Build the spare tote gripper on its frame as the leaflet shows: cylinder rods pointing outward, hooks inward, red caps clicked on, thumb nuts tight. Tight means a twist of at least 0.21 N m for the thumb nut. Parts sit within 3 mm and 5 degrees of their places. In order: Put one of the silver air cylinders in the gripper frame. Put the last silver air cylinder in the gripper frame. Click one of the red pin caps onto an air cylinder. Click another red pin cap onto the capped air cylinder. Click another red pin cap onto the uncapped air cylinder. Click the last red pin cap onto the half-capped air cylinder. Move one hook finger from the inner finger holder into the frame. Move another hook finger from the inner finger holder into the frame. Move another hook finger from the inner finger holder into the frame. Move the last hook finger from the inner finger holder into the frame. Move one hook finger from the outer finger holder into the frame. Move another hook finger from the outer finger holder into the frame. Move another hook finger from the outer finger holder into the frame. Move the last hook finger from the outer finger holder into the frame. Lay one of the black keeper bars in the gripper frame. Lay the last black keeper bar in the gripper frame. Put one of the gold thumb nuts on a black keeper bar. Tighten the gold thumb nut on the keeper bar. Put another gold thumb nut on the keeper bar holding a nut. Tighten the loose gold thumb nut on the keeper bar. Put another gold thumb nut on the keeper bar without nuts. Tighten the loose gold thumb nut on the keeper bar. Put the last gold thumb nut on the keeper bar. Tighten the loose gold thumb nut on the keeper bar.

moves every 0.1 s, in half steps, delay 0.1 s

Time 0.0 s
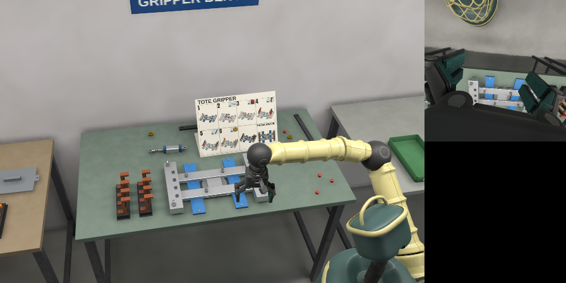C543 R550823517499600500400499499112e664790544

hold
R500496500
R500484500e500484500
R499468498e500468500
R499456498e500458500
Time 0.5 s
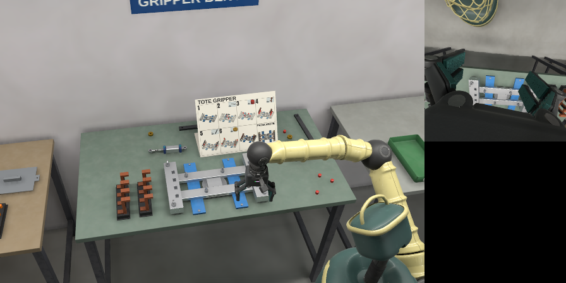C543 R550821518499600499400499499112e664789544

R500450500e499456498
R500450500e499454498
R500454500e499456498
R500458500e500458500
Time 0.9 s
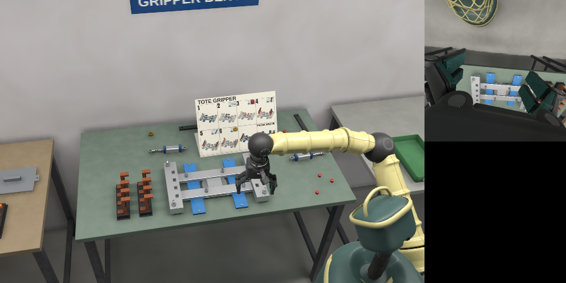C543 R550810517499600500400499499112e664779544

R500460500e500460500
R500462500e500460500
R499462498e500462500
R499462498e500462500
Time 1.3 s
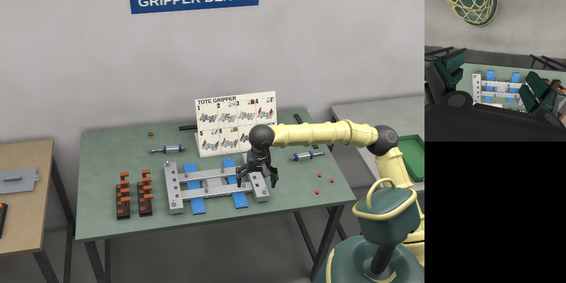C543 R550801517499600500400499499112e664770544

R500470500e501464504
R500484500e502476506
hold
hold
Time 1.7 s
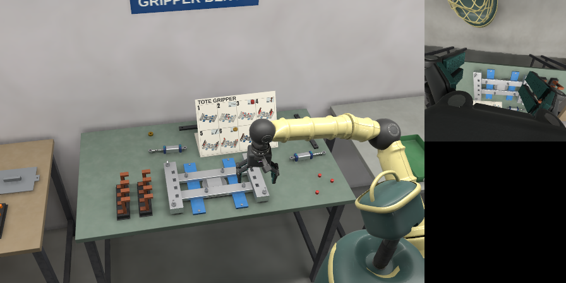C543 R550796517499600500400499499112e664763544

hold
hold
hold
B500500502
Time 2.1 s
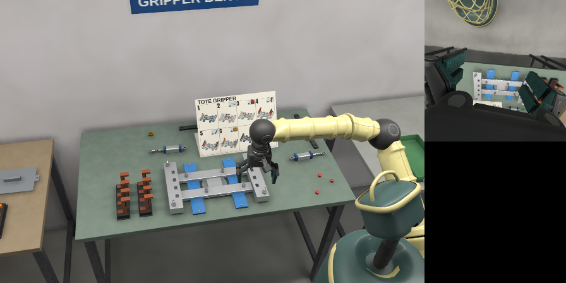C543 R550796517499600500400499499112e664763544

B500500507
B500500515
B500500523
B500500530
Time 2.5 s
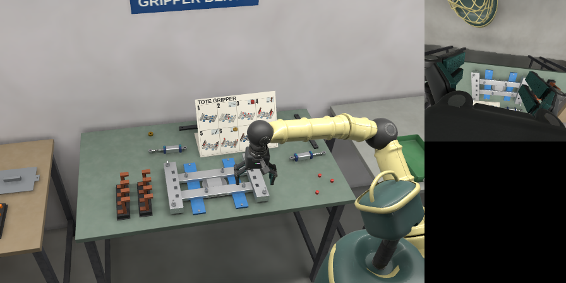C543 R547796514499600499400499496112e661763545

B500500537
B500500544
R497500499 B500500550
B500500556
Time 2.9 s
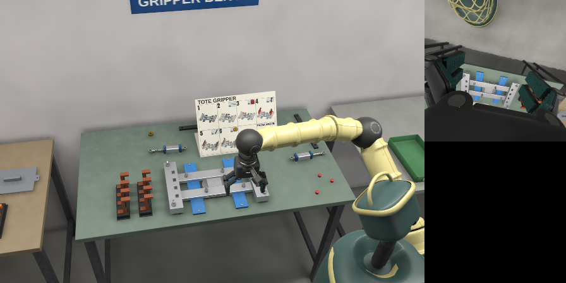C543 R537796502499600499401499484112e647763546

R499500498 B500500561
B500500566
B500500570
R499500498 B500500575
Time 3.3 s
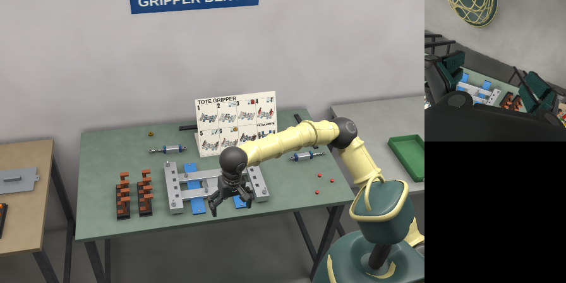C543 R524796480500600499406499465112e625763545

B500500577
B500500580
B500500581
B500500581
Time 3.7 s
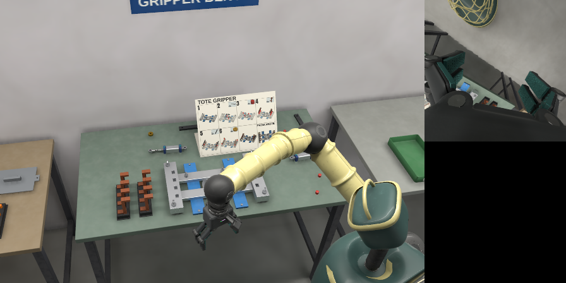C543 R513796450500600499417500444112e597763537

B500500583
B500500583
B500500581
B500500579
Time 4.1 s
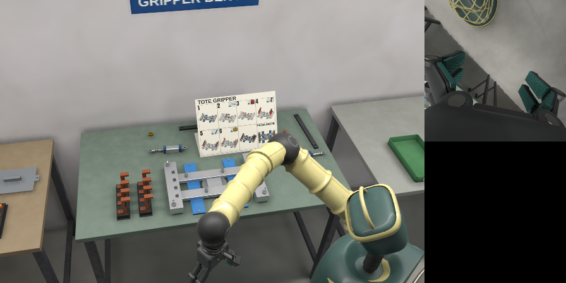C543 R511796417500600499434500425112e570763522

R502498499 B500500578
B500500573
B500500569
R501500502 B500500565
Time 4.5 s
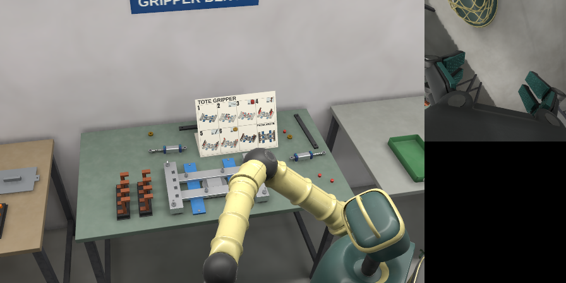C543 R516796387500600499453500412112e548763502

B500500561
B500500556
B500500550
B500500543
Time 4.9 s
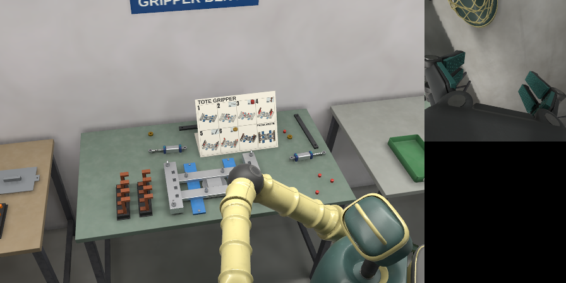C543 R525796364500600499470500405112e535763483

R501498502 B500500536
R499498503 B500500529
B500500521
B500500514
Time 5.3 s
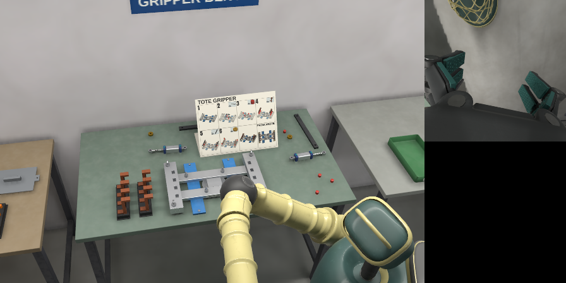C543 R531796353500600500480500402112e529763471

R501500502 B500500507
B502500502
B508500500
B515500499
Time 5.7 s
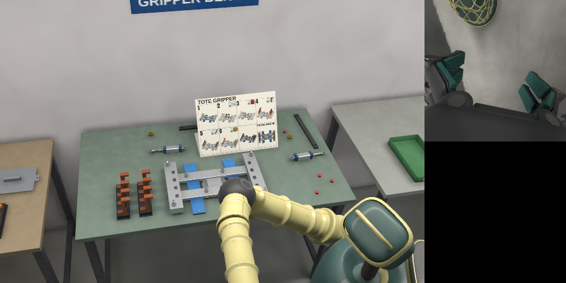C543 R532796351500600499482499402112e528763468

B522500499
B528500499
R498500501 B535500499
B541500499
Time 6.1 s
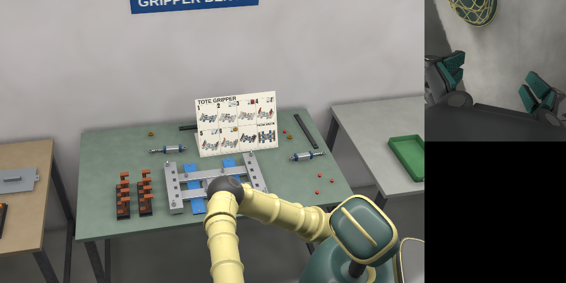C543 R521796353500600499482499402112e519763470

B547500500
B552500500
B557500499
B561500499
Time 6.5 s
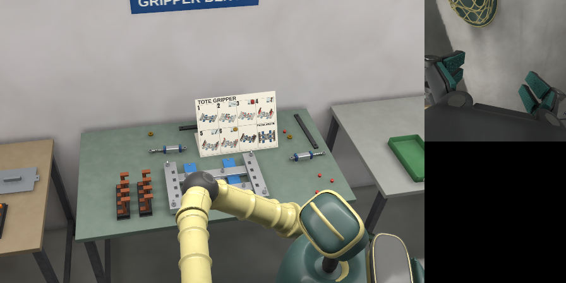C543 R500796357500600499482499402112e499763474

B564500499
B568500499
B569500499
B570500499
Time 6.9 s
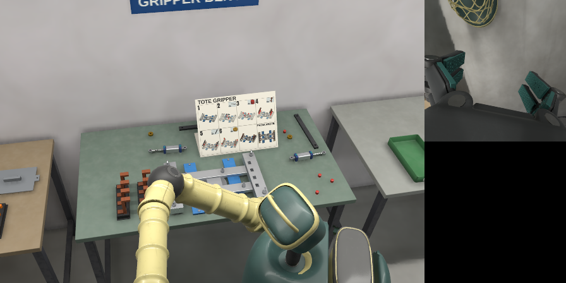C543 R471796363500600499481499402112e471763479

B572500499
B572500499
B570500499
B569500499
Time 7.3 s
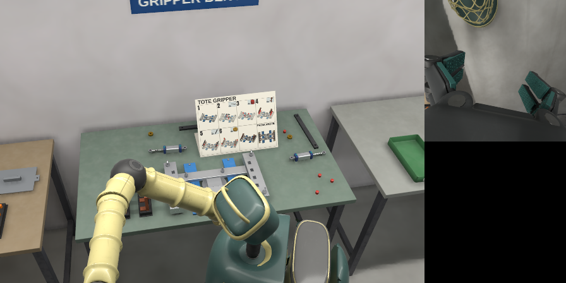C543 R440796370500600499481499402112e441763486

B568500500
B564500500
B560500499
B556500499
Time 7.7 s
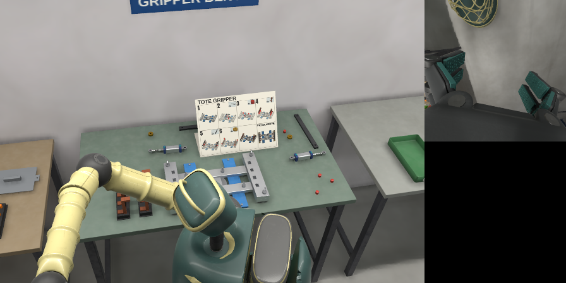C543 R411796375501600499481499402112e412763491

B551500499
B546500499
B540500500
B534500500
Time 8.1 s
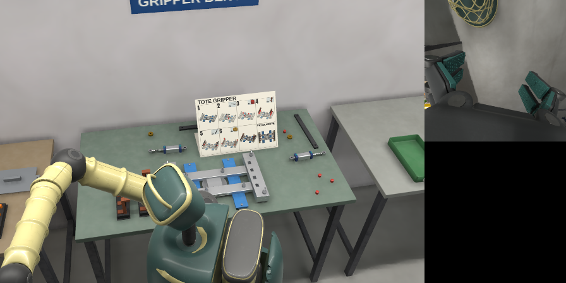C543 R390796380500600499481499402112e389763496

B527500500
B521500500
B514500500
B506500500
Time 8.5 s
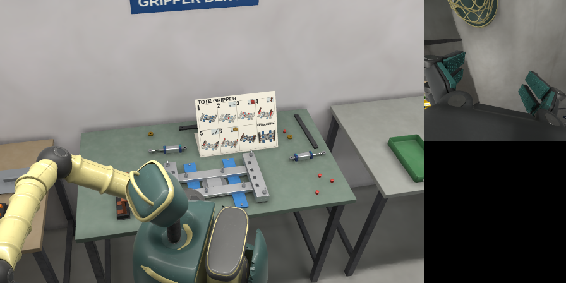C543 R379796382500600499481499402112e377763499

B501500497
B500500491
B500500483
B499500475
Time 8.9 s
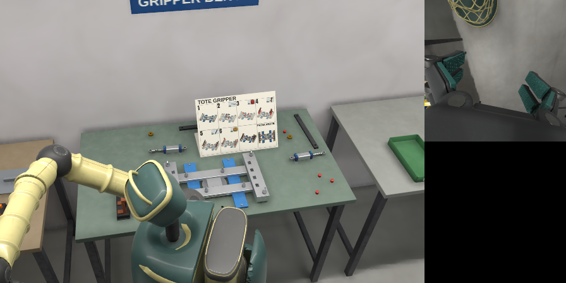C543 R377796384500600499479500402112e376763500

B499500467
R503498501 B500500460
B500500454
B500500447
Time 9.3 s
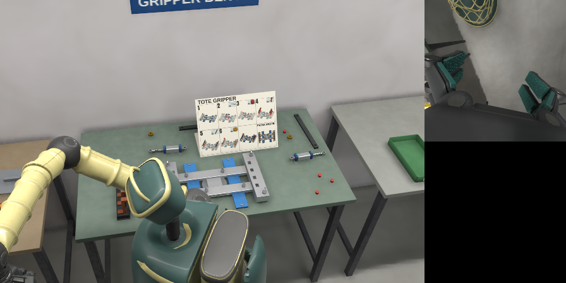C543 R370796397500600499468500405112e381763511

R501500502 B500500440
B500500435
B500500431
B500500427
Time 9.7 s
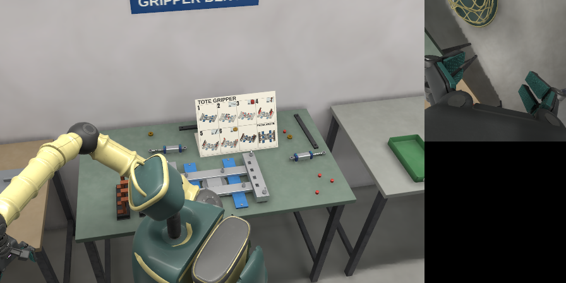C543 R362796421500600499451499413112e393763530

B500500423
B500500420
B500500418
B500500419
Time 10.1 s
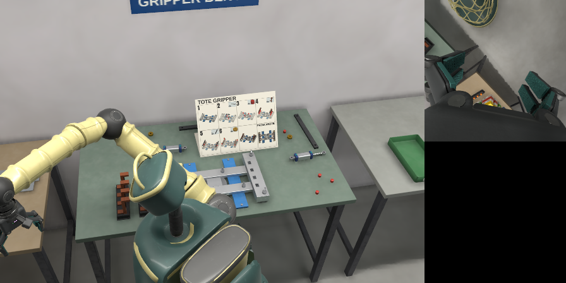C543 R358796452500600499432499427112e414763550

B500500418
B500500419
B500500421
B500500423
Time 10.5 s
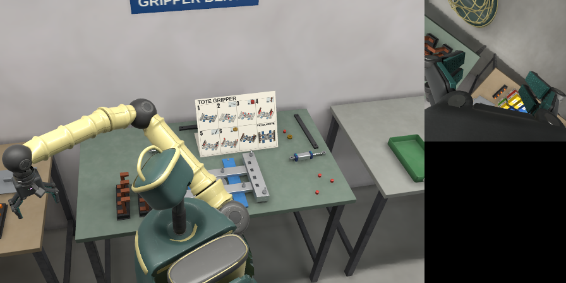C543 R361796484500600499416499446112e440763566

B500500426
B500500430
B500500434
B500500440
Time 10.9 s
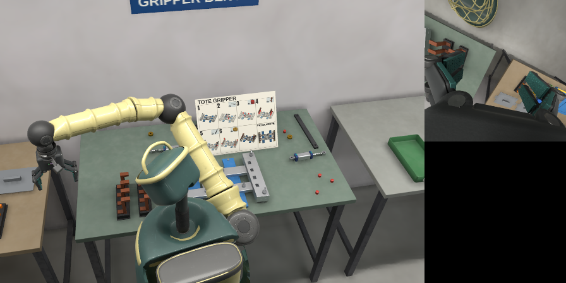C543 R371796512500600499406499466112e467763574

B500500446
B500500452
B500500460
R499500498 B500500467
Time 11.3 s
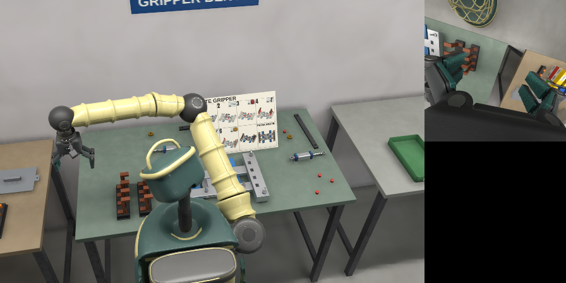C543 R382796530499600499402499481112e488763576

B500500474
B500500482
R497500497 B500500490
hold
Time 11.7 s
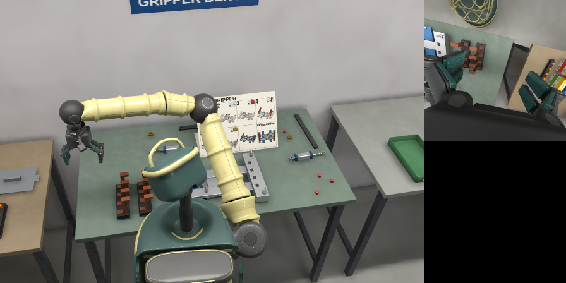C543 R388796537499600499401499488112e498763576

hold
hold
R503498501
hold
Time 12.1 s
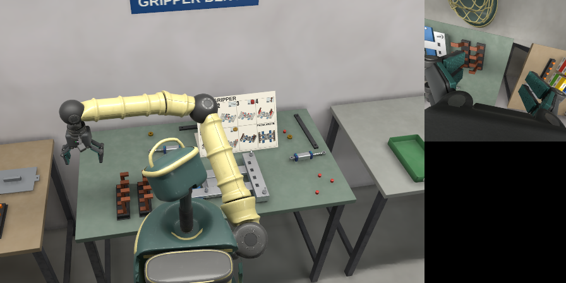C543 R388796537499600499401499489112e498763576

hold
hold
R516518526500506500460e532480499
R531536555500514500460e557480509
R546546577500520500460e565504527
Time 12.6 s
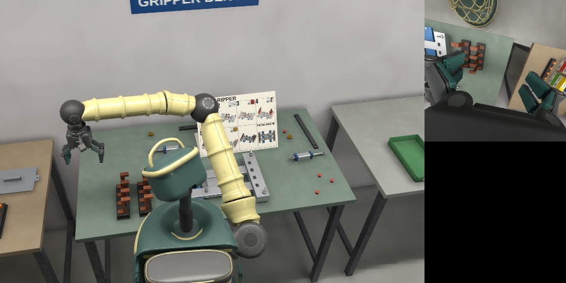C543 R389797539500600500400500490112e501761576

R550556588500526500460e567522537
R551562592500530500466e570526538
R553560591500532500500
R556558592500534500500
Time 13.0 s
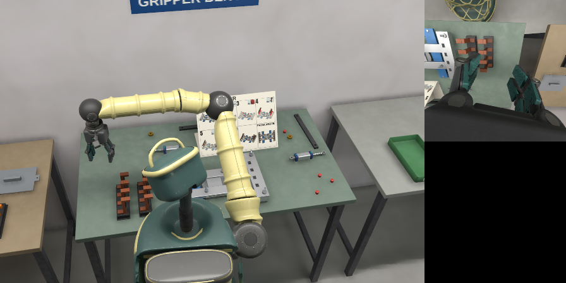C543 R399810557499600499400500509058e515764583

R553560591500536500500
R551560592502538499500
R551560590502538499500
R553558591502538499500
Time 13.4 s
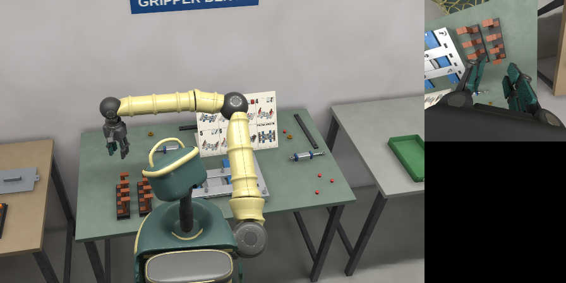C543 R411823578499600499407500536044e530770589

R553558591500538500500
R553560591500540500500
R551560592502540499500
R552560589502540499500
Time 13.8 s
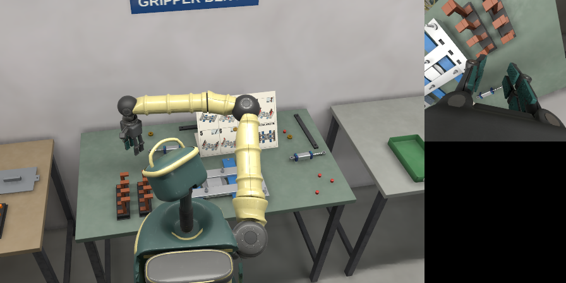C543 R423837598499600499422500562044e542776593

R553560591502540499500
R553560591502538499500
R551558590502536499500
R551560590502536499500
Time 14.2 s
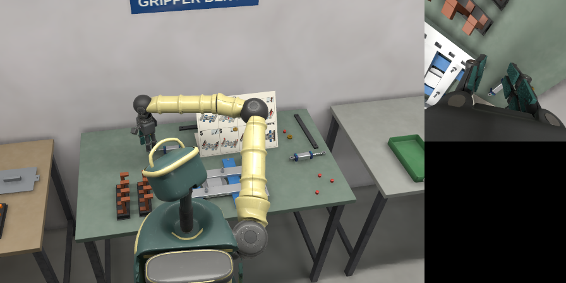C543 R435850618500600499444500583044e551782596

R552562589500534500500
R552562587503532501500
R550564588503530501500
R543562576502524499500
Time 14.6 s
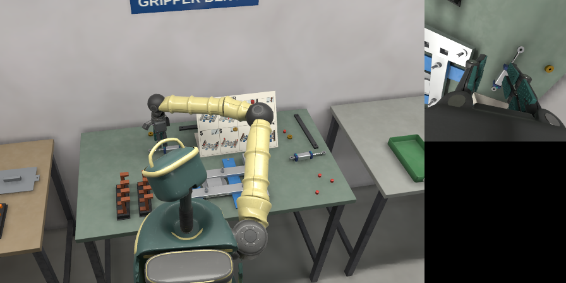C543 R446864639500600499468500595044e557790598

R535558566502520499500
R522544543502514499500
R512530521502508499500
R505514507
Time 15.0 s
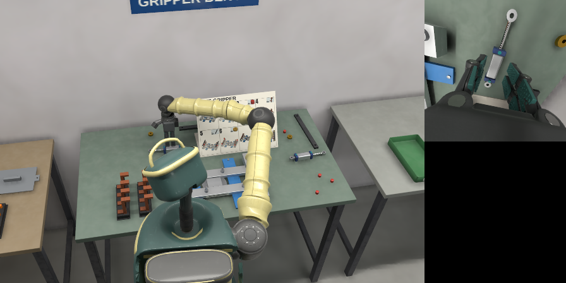C543 R454877653500600499483501599044e559797600

R501504502
hold
hold
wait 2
R502522493
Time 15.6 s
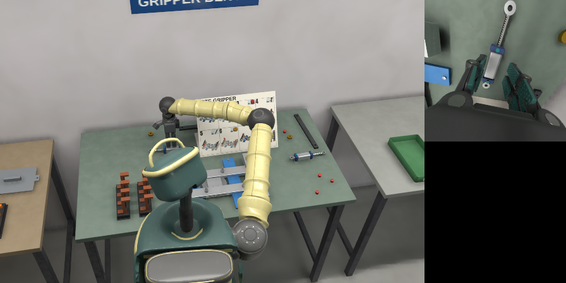C543 R455879654500600500485500599044e559798601

R505546490
R504554492
R501544497
R499530498
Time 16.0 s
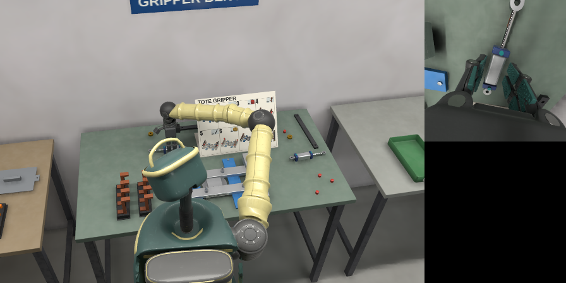C543 R456887652500600500485500599044e560802602

R499518498
R500510500
hold
hold
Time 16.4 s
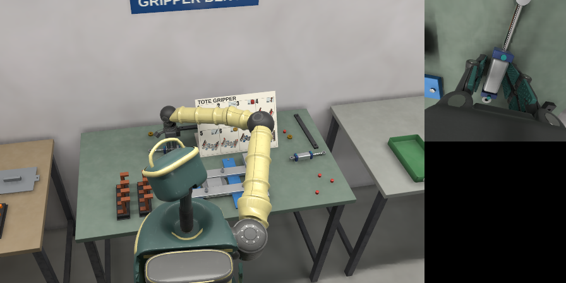C543 R456892652500600500485500599044e560804602

R498498501500502500476
hold
hold
hold
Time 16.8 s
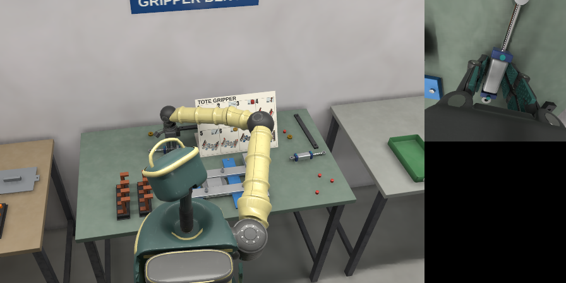C543 R456892653500600500485500599030e559804602

hold
hold
R499474498
R499452498
R499442498
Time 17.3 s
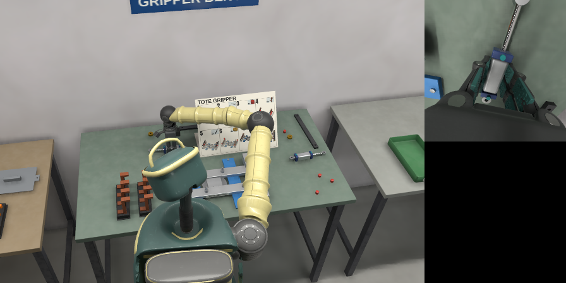C543 R456890652500600500485500599029e560803602

R501452497
R500472500
R500490500
hold
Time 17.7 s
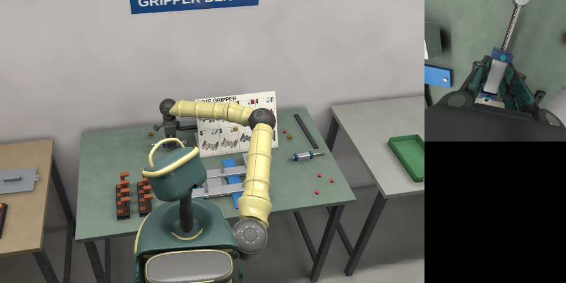C543 R456881652500600500485500599029e560798601

hold
R522482479500498500500
R548468457
R576464435501498502500
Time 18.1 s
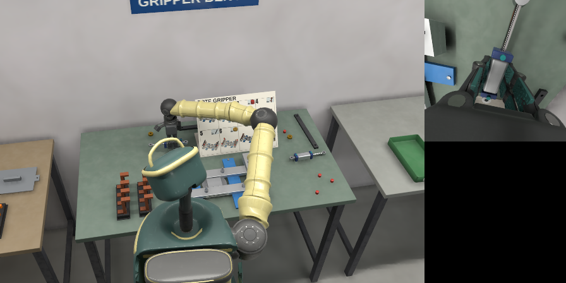C543 R459879649500600500485500599029e563797600

R592472421
R596478415497496499500e612484458
R598480412
R598484412497496499500
